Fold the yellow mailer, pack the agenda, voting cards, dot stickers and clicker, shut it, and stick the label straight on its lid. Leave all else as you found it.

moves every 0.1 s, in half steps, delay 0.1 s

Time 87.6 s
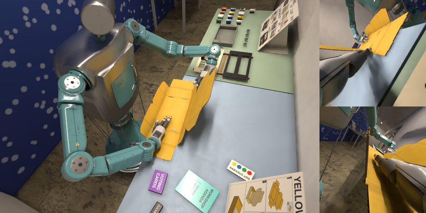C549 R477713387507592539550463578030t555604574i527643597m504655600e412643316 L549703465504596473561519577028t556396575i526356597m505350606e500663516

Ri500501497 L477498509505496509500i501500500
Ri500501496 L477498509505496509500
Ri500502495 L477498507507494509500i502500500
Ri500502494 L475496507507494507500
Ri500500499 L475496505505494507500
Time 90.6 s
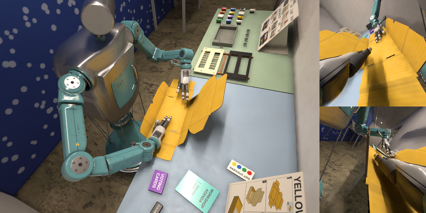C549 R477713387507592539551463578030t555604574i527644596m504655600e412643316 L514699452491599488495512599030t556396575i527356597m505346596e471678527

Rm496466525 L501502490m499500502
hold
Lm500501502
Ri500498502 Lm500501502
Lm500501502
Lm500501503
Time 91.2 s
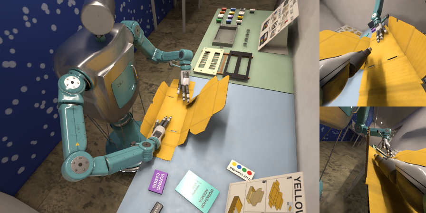C549 R477713387507592539550463578030t555604574i527643597m504655600e412643316 L514699451491599488494511599031t556396575i527356597m504345599e471678526

hold
Rm496467525 L503498506500504498500
L506494513500510498500m500502503
L511492524498516498500
L516492530498520498500m499502503
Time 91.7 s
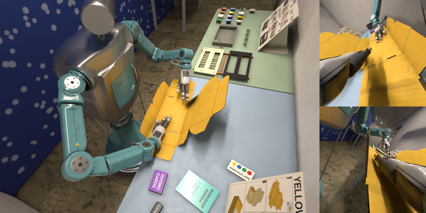C549 R477713387507592539551463578030t555604574i527643597m504655600e412643316 L515697454491599488500512599030t556396575i527356597m505346602e473677528

Ri499499502 L520494533499522496500m499500501
L524496531499524496500
L528498530499522496500m499501501
Ri499500500 L531500528498522498500m500500499
Ri500499501 L533502524496522498500m500498497
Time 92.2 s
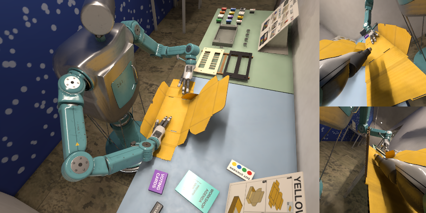C549 R477713387507592539550463578030t555604574i527644597m504655600e412643316 L521696462492599487521514597028t556396575i527356597m504349606e479672530

L534504520496520498500
Ri500499500 L534506518498518498500
L530508518498516498500
Ri500498501 L516506520499508496500
Ri500498502 L495504524501498496500
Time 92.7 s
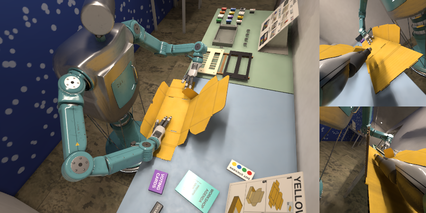C549 R477713387507592539551463578030t555604574i527644596m505655600e412643316 L528697467493599485536516592028t556396575i527356597m504350606e485669529

Ri500499502m495467525 L482500528501492496500
Ri500500501 L478498529500492498500e462504527
Ri500499502 L481498524500492498500
L486500518502494500500
L493500509502496500500
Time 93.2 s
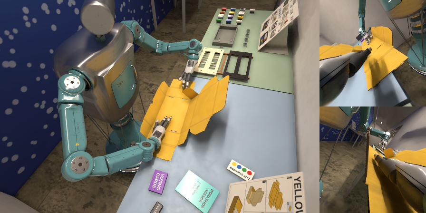C549 R477713387507592539551463578030t555604574i527644597m504655600e412642316 L524697474497599485530515594028t556396575i527356597m504350606e477670536

hold
Rm495468525
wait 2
R497526494i500499501 L485494504496500501500
R499522494 L468488512492500503500
R503516492486500514500m495467525 L447480518487498504500
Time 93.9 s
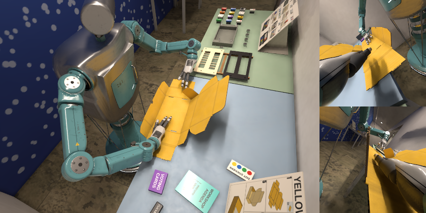C549 R477713387507592539551463578031t555604574i527644597m505655600e412642316 L522696475496599485529516594028t556396575i527356597m504350606e475670537

R507510491486498514500i499498501 L433476518485498504500
R511506489i499500500 L426480515483498506500
R514506488488500513500i500501499 L424484513483500506500
R516506488488498513500 L422492508485500506500
R518508486486498512500m491473518 L421500502489500505500
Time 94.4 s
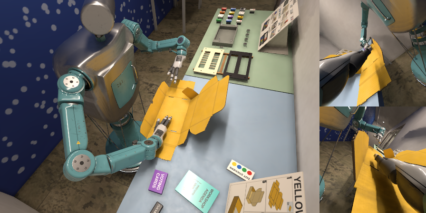C549 R479710387504593537549466580027t555604574i526643597m508649607e415640316 L504691479493595471527530592028t556396575i527356597m504350606e458670544

R518508486486498512500m491473517 L420510498491500505500e412508493
R520510484488498513500 L422518494492500503500
R522512485488498513500m490476515 L427528487
R524512483486500512500m489480513 L432536477498498502500
R522514485486498512500m489482512 L442540464
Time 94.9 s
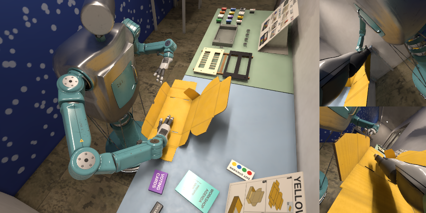C549 R484708384498594534545470584025t555604574i527643597m507643611e422638317 L482694477491593463526538589028t556396575i527356597m504350606e430671542

R520516484486498512500m488484511 L451542456502496500500
R522518485486498512500m488486510 L467544445504496501500
R522518487487498510500m488487509 L478544437506494499500
R522520487489500511500m489488509 L486542432506494499500e484524454
R520520486489500511500m490489508 L488538432506494499500
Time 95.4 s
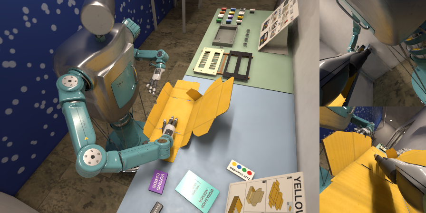C549 R489707382494595531541474587026t555604574i527643597m503647609e427638319 L471706464493594466522535591028t556396575i527356597m504349606e421674533

R516522488487500510500m491490508 L489534444504494499500
R513520492m491490508 L491526459502496498500
Rm492488510 L497514477
hold
R502516496m493488511 L502500498
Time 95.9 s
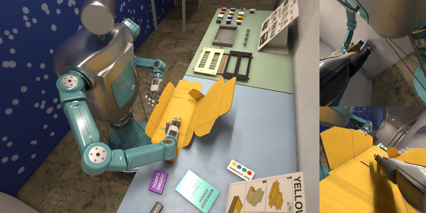C549 R492708380492595530540476588029t555604574i527643597m502652603e430638320 L469712453495595469519532593028t556396575i527356597m504349606e420677527

Rm493488511 L500500500
Rm493488510
Rm494488510
Rm494488511
hold
